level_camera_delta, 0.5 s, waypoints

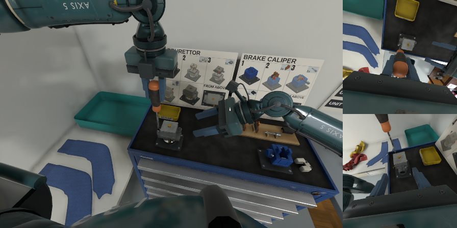R 88 347 311, -81 55 18, 21 0 98, 66. L -45 241 326, 0 100 2, 97 1 -23, 29. Base. Head 15 44. Camera 474, 0 70 72, 100 0 0

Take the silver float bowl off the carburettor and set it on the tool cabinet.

R500500500 L501503501500366498471 B500500500
